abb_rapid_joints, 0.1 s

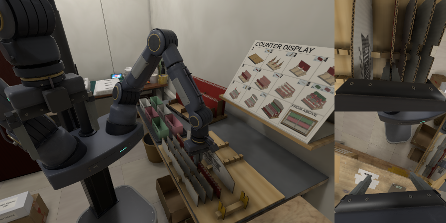R joints -9 10 15 84 -21 94 24, 407 -181 378, 0 0 -100, 0 100 0, 110. L joints -11 43 -19 99 -11 39 -21, 484 222 43, 0 0 -100, -45 -89 0, 3. Torso joints 593. Base. Camera 759 -250 585, -60 64 -47, 75 67 -4
T_ROB_R: MoveAbsJ [-8.9,10.4,15.0,84.0,-21.0,94.1,23.9], vmax, fine, tool0;
T_ROB_R: g_MoveTo 110.0;
T_ROB_L: MoveAbsJ [-11.2,43.3,-19.2,99.0,-10.8,38.7,-21.1], vmax, fine, tool0;
T_ROB_L: g_MoveTo 3.1;
Set_torso [592.7];
Set_base [0.0,0.0,0.0];

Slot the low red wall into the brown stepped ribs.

T_ROB_L: MoveAbsJ [-12.1,40.8,-19.3,98.9,-11.0,41.4,-21.1], vmax, fine, tool0;
T_ROB_L: g_MoveTo 0.1;
Set_base [0.0,0.1,0.0];
